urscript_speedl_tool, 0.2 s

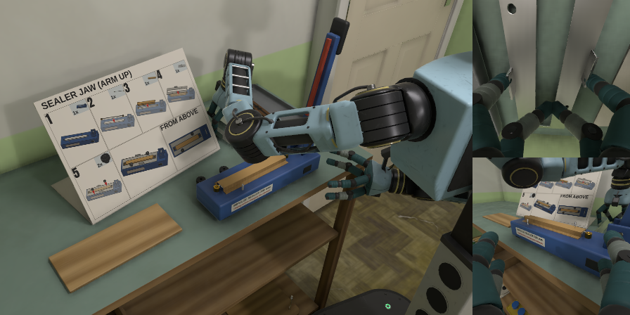R 259 665 804, -98 2 18, 18 -1 98, 112, tips 19 -66 131, 19 66 131, -19 66 131, -19 -66 131. L -18 729 1113, -19 97 18, -69 0 -72, 79, tips 19 44 131, 19 -52 132, -19 -4 131, -19 6 131. Base. Camera 757, 2 62 79, 100 -4 0

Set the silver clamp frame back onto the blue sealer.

speedl(in_tool([0.000, 0.000, 0.000, 0.00, 0.00, 0.00]), a=5) # right
rq_move(0) # right
set_thumb([0.000, 0.000, 0.000]) # right
set_index([0.000, 0.000, 0.000]) # right
set_middle([0.000, 0.000, 0.000]) # right
set_ring([0.000, 0.000, 0.000]) # right
speedl(in_tool([-0.003, 0.002, -0.020, 0.00, 0.00, 0.00]), a=5) # left
rq_move(107) # left
set_thumb([0.000, 0.000, 0.000]) # left
set_index([0.000, 0.000, 0.000]) # left
set_middle([0.000, 0.000, 0.000]) # left
set_ring([0.000, 0.000, 0.000]) # left
set_base([0.000, 0.000, 0.00])
